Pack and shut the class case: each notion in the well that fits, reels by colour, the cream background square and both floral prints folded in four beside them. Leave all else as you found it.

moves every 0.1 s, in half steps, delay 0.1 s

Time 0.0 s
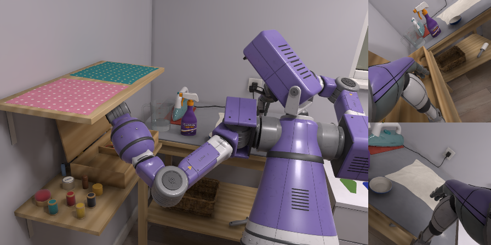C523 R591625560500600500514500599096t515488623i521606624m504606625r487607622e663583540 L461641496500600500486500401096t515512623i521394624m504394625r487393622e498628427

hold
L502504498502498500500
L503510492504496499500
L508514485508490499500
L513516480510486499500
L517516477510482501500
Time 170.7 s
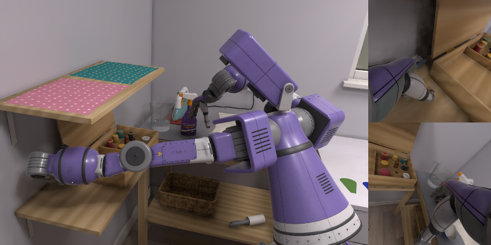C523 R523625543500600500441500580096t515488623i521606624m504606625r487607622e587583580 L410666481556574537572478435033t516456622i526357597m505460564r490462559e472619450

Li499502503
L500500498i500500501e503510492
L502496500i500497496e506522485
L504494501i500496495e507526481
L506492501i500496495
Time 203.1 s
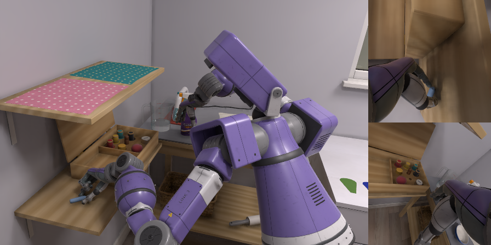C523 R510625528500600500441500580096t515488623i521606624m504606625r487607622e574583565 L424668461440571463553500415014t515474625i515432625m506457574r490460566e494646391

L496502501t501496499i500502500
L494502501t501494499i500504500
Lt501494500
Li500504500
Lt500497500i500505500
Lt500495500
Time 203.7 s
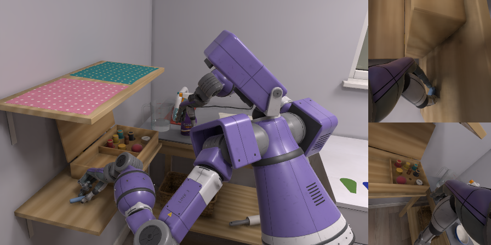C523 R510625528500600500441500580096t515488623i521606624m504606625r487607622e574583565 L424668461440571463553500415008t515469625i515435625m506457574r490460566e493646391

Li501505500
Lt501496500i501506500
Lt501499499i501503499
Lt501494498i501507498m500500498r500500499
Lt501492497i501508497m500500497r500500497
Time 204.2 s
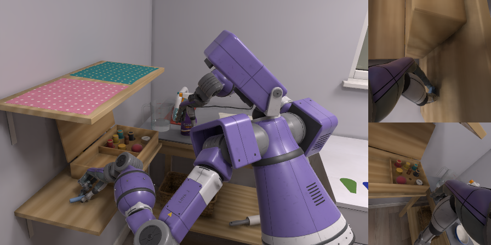C523 R510625529500600500441500580096t515488623i521606624m504606625r487607622e574583565 L424668461440571463553500415003t515466625i515438626m506457574r490460566e493646391

hold
Lm500500497r500500497
Lm500500497r500500497
L500500498m500500497
L500492498m500500497r500500497
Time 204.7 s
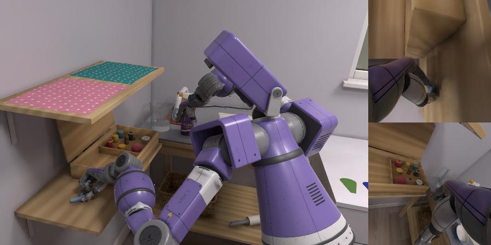C523 R510625528500600500441500580096t515488623i521606624m504606625r487607622e574583565 L424668461440571463553500415002t515464624i515439626m506456570r490460562e493646391

L500478500t500495499i501507498m500500497
L500462502502498498500t500497500i501505499m500500497r500499499
L500454502503496493500m500500499
L504460499508496487500t500495499
L506470499513494480500i500504499m500500501r500500501
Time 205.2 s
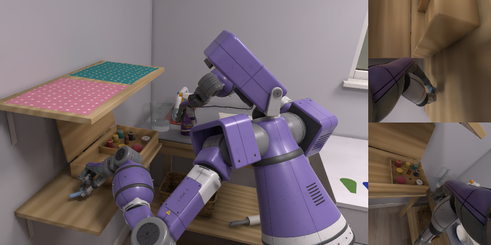C523 R510625528500600500441500580096t515488623i521606624m504606625r487607622e574583565 L424661461442572463554500416003t515466625i516440626m506456566r490459559e491644392

L508478499517492477500
L508482499517492475500
L508486497517492475500
L506488499517494477500e494496501
L506490499517494477500
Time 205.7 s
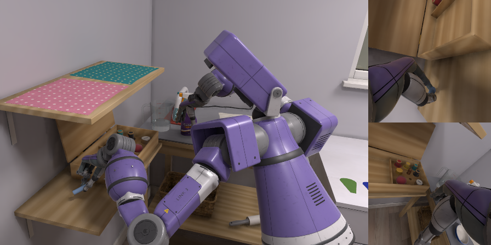C523 R510625528500600500441500580096t515488623i521606624m504606625r487607622e574583565 L427656461461587471559500419003t515465625i515439626m506456567r490459560e488643394

L506490497517492477500
L508490497517492477500
L508490499517492477500
L508488499519492479500
L506488499519492479500
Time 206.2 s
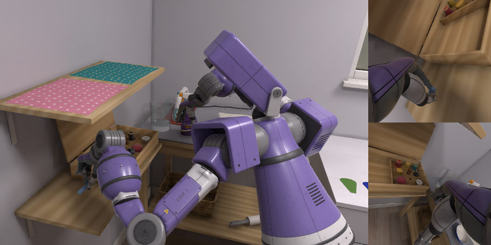C523 R510625528500600500441500580096t515488623i521606624m504606625r487607622e574583565 L429653461481597484564499423003t515465625i515439626m506456567r490459560e486643395

L506488501519492479500
L506488501519494479500
L506488501519494481500
L507488503519492481500
L507488503519492481500
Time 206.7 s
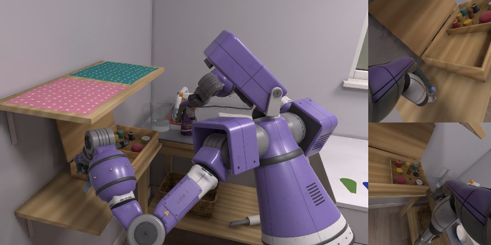C523 R510625528500600500441500580096t515488623i521606624m504606625r487607622e574583565 L432650462501600501569500428003t515465625i515439626m506456567r490459560e486645397

L507486503521492481500
L509486505521492481500
L509488507519494481500
L509490507519494481500
L507488507521492481500
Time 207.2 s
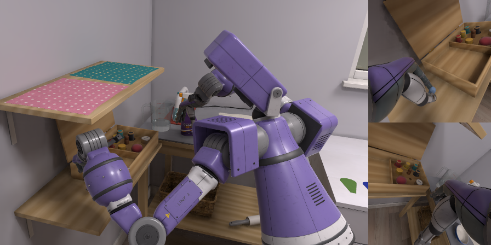C523 R510625528500600500441500580096t515488623i521606624m504606625r487607622e574583565 L435647464518596520574501433003t515465625i515439626m506456567r490459560e486648400

L507488509521490481500
L510490511520490483500
L510488515522490483500
L511488521522488485500
L512490529518484487500
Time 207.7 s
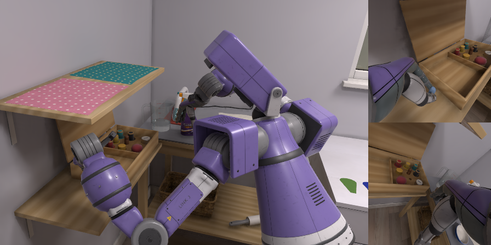C523 R510625528500600500441500580096t515488623i521606624m504606625r487607622e574583565 L438643467531586540579500439003t515465625i515439626m506456567r490459560e487652402

L514490538517482489500
L516492554515480492500
L518494566511478494500
L519494574510480497500
L517494574508482497500
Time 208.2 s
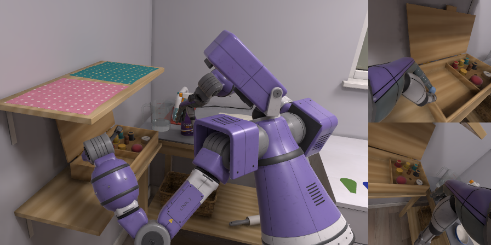C523 R510625528500600500441500580096t515488623i521606624m504606625r487607622e574583565 L442640480530576557589500454003t515465625i515439626m506456567r490459560e489657406

L517494576506482497500
L517494574506484497500t501494498i501505498
L519496574506484499500t501492498i501507498r500499499e479502533
L519498574506484499500t501492498i501508498m500500499e478502540
L519498574504484499500t501492498m500500498r500499498e476498542
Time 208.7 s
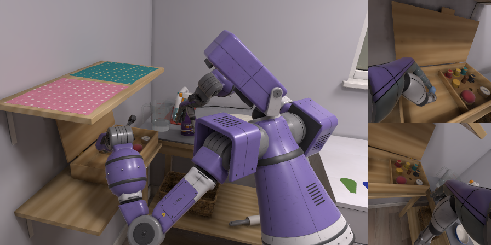C523 R510625528500600500441500580096t515488623i521606624m504606625r487607622e574583565 L446639501522572566595500468002t515465624i516439625m506456567r490459560e484657412

L517498574504486499500
L515502575502486498500m500499498
L513506577502486498500t501493498i501507498
L511508577500486500500t501492498i501508498
L509508577500486500500
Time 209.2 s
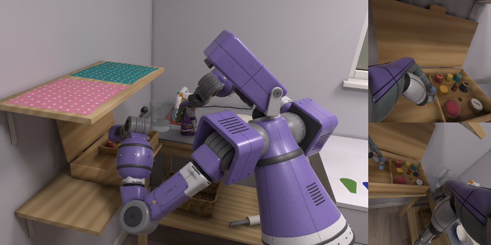C523 R510625528500600500441500580096t515488623i521606624m504606625r487607622e574583565 L450639521514571570598499482002t515465625i515439626m507455565r490458558e477656427

L509510577500486500500
L511512575500488502500r500500499
L513516577500490502500t501493498i501507498
L511520575500492500500t501495498i501505498m500501501r500500501
L511528573m500501502
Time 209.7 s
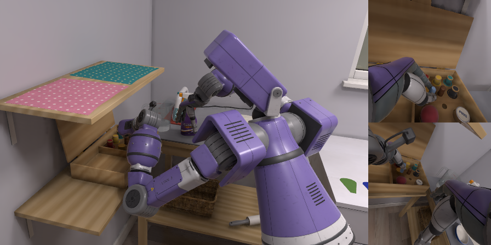C523 R510625528500600500441500580096t515488623i521606624m504606625r487607622e574583565 L453642541505571570600500493002t515465625i515439626m507455564r490458557e477658448

L509536563m500501503r500501502
L506542542t501494498i501506498
L504544524t501493498i501507498m500500501
L501536510i501506499
L501524504t500495499i500505499
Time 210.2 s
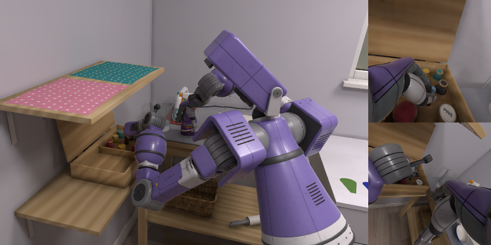C523 R510625528500600500441500580096t515488623i521606624m504606625r487607622e574583565 L455652556504571570600499495002t515465624i516439625m507456567r490459559e481661458

L500512500r500500501
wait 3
L500500500
hold
hold
L500500500500500502500
L498498498
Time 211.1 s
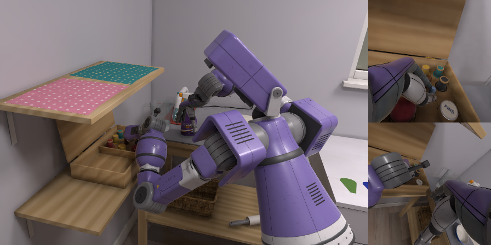C523 R510625528500600500441500580096t515488623i521606624m504606625r487607622e574583565 L455655556504571570600499495002t515465624i515439626m507456567r490459560e483662457

L496498499500500502500
hold
hold
L500502500
hold
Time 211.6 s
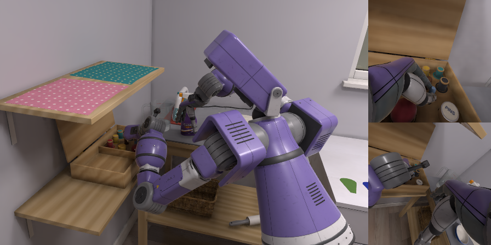C523 R510625528500600500441500580096t515488623i521606624m504606625r487607622e574583565 L454655556503571571600501495002t515465624i515439626m507456567r490459560e483662457

L500504500
L500504500
L500506500
L500506500
L500506500
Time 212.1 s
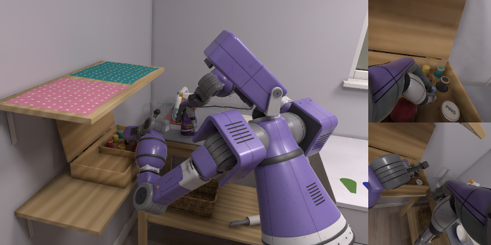C523 R510625528500600500441500580096t515488623i521606624m504606625r487607622e574583565 L454656556503571571600501495002t515465624i515439626m507456567r490459560e483663456

L500506500e495498495
L500506498
hold
L500500500
hold
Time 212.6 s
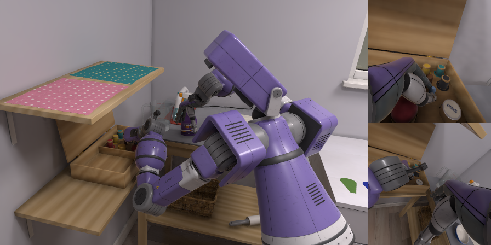C523 R510625528500600500441500580096t515488623i521606624m504606625r487607622e574583565 L454657556503571571600501495002t515465624i515439626m507456567r490459560e482663455

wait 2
L500502500t500497499i500503499
Lt501500500i500501500
L500502502t500501500i500499500
Lt500502500i500498500
L500500500t500502500i500498500
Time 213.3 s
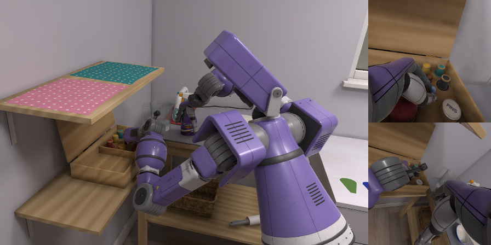C523 R510625528500600500441500580096t515488623i521606624m504606625r487607622e574583565 L454658556503571571600501495004t515466625i515438626m507456567r490459560e483663455

Lt500503500i500497500
L500496498t500505500i499497500m500500502r500501502
L500490500t500504500r500501504
L500480500m500500502r500501504
L500474498m500500502r500500503
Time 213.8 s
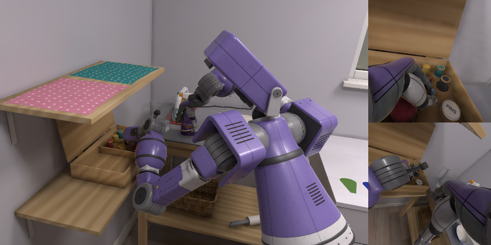C523 R510625528500600500441500580096t515488623i521606624m504606625r487607622e574583565 L454656556503571571600501495011t515471625i515434626m507456569r490460563e482663456

L500472498m500500502r500500502
L501470496m500500502
L501466494i500501499m499500502r500500501
L501466492m499500502
L502472490m500500502
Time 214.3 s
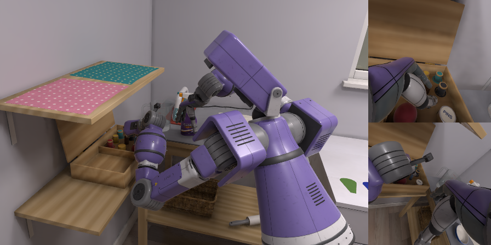C523 R510625528500600500441500580096t515488623i521606624m504606625r487607622e574583565 L454648555503571571600501495011t515472625i515435625m506457572r490460566e480660458

L504478489m500500502
L503486493
L502492498
hold
hold
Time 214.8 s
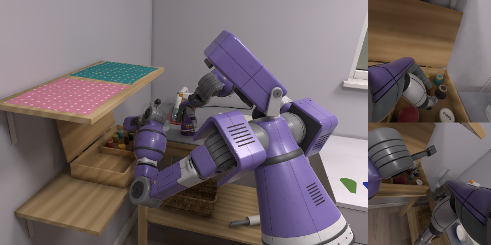C523 R510625528500600500441500580096t515488623i521606624m504606625r487607622e574583565 L455643553503571571600501495011t515472625i515435625m506457574r490460566e479658459

L500500500
hold
R500500502t500502501i500498501m500497500r500497500 L502500498t500503500i500497500
R505500507t500508501i500492501m500492500r500492500e508494503 L504498487498504500500t500509500i500491500
R512502514500502500500t500511501i500489501m500488500r500488500e519486505 L511498476496508501500
R521502521500504500500t500512500i500487500m500488500r500488500e534478509 L517496461494516503500e486494458
R529504530500506500500t500512500i500489500m500488500r500488500e544474512 L523496450492522503500e484492444
R534502539500506500500t500512500i500488500m500488500r500488500e553474516 L528492445491524505500e485488442
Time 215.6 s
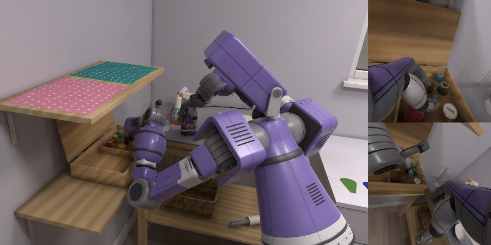C523 R512626531500600500442500581080t515499624i521594625m504595625r488595622e578581566 L457643548507572569599502489023t515480625i515426625m506457574r490460566e478658454

R539504547500506500500t500514500i500488500m500488500r500488500e558488520 L535492446489526508500
R542506548500506500500t500513500i500489500m500488500r500488500 L538490456487528510500
R539506547500508500500t500504500i500498500m500499500r500495500 L542490470486528512500
R539504545500508498500t501515498i500492499m500496499r500495500 L542490482484526516500
R541502546500508498500t500501500i500497500m500496500 L543490492485524518500
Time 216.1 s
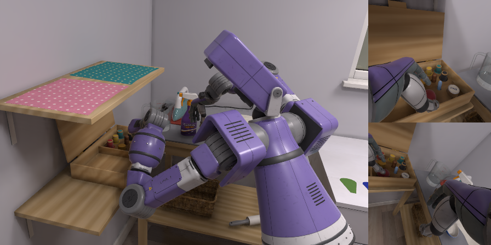C523 R522627543499600500447500585046t515517624i521577626m504578625r488577622e593579571 L467641535515580558594507465024t515481625i515426625m506457574r490460566e474654442

R543504546500506500500t500503500m500498500 L542490496485522518500
R541506546500506500500t501513497i500490498m500494499 L542490498487522518500
R539508547500508500500t500498500i501500500m500499500 L541490502485522518500
R539508547500508500500i500502500 L539490504485522518500
R537508545500506500500t499491502 L540492510485522518500
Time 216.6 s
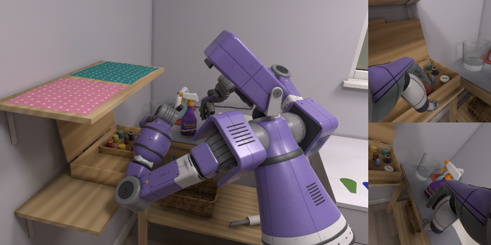C523 R533628555500600500453500588028t516528623i521569624m504573625r488575622e608583576 L478639533511589544582517445024t515481625i515426625m506457574r490460566e470649445

R539506545502508500500 L542492514483522521500
R539502545502508500500 L541490518485520520500
R539502545500508498500e554508498 L539490520485520518500e489464552
R539504545500506498500e554508496 L538492525483520519500e485452549
R539504543500506500500 L536492527483520521500e487448550
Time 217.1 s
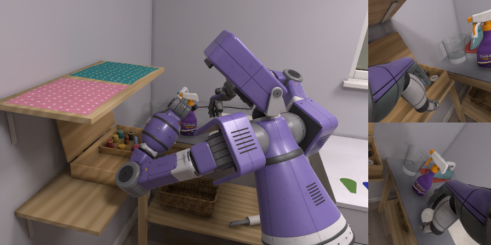C523 R543629567500600500459500591040t515519625i521574625m504574625r488575622e623587576 L488637537501596529566521428024t515481625i515426625m506457574r490460566e468643458

R534504537500506500500 L532494526486516516500e490454542
R527506530500506500500 L525496521490512512500e493458531
R517504522 L518496515493510509500e493466521
R510502513 L514498510497506505500e496476513
R505500507 L507500505498502502500
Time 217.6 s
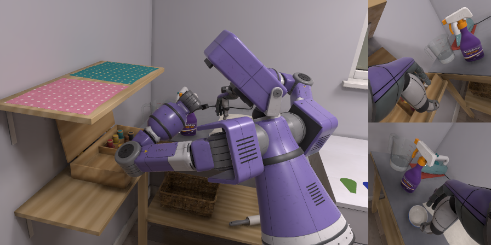C523 R552631576500600500463500593040t515519625i521574625m504574625r488575622e633590575 L495635542490598518553521418024t515481625i515426625m506457574r490460566e465631468

hold
hold
hold
B500498497
B502494487
B504487474
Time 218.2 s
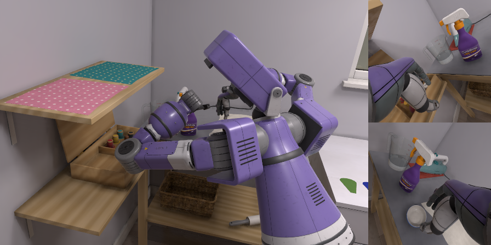C523 R553631577500600500463500593040t515519625i521574625m504574625r488575622e635590575 L497635543489598518551521417024t515481625i515426625m506457574r490460566e465630469

B506480461
B507474448
B508469438
B508466432
B509465429
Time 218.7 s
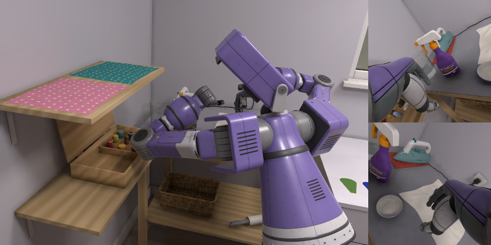C523 R579631590500600500478500598040t515519625i521574625m504574625r488575622e660590574 L518636565492598519538521410024t515481625i515426625m506457574r490460566e476630497

B509465431
B508466433
R500500498 B507469437
B507473445
B506478455
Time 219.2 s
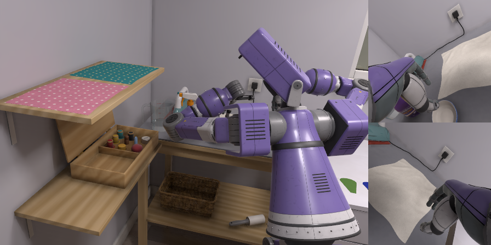C523 R626631601500600500503500600040t515519625i521574625m504574625r488575622e700590566 L561636592497598520514521403024t515481625i515426625m506457574r490460566e503630536

B504484468
B502492482
hold
hold
hold
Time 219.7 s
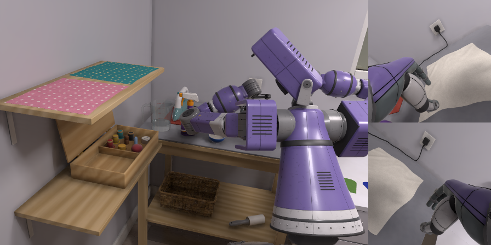C523 R645631602500600500513500599040t515519625i521574625m504574625r488575622e715590559 L580635599499598521504521402024t515481625i515426625m506457574r490460566e516630551

hold
hold
R497504507 L499500508500502502500
R492508513 L495502521498502502500
R487514522500502500500 L493504533497504505500
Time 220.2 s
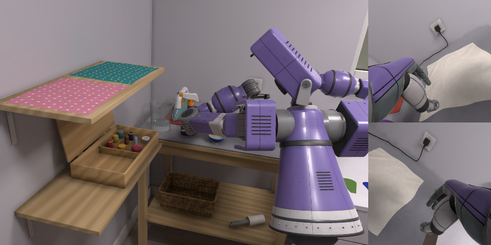C523 R644631602500600500513500599040t515519625i521574625m504574625r488575622e715590560 L579635600499598521504521402024t515481625i515426625m506457574r490460566e516630550

R486516528 L490506542497506507500
R483522535500502500500 L485512549495508509500
R481526537500504500500 L484516555496508511500
R482530539 L484518559496508511500
R482532539500504500500 L484520559495508509500
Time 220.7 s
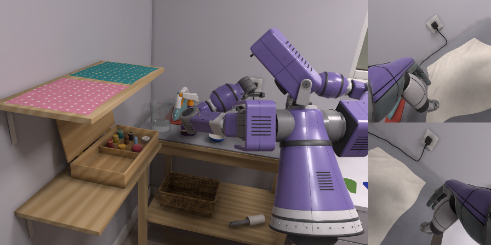C523 R640636610500600499515501599040t515519625i521574625m504574625r488575622e710592565 L576638611493598517497517401024t515481625i515426625m506457574r490460566e517629551

R481534537 L484524557493508509500
R479536535500502500500 L482528557493506509500
R483536535500504500500 L484528557493506509500
R483536535498504502500 L486528557494508511500e516490516
R483534537 L488532554494508511500
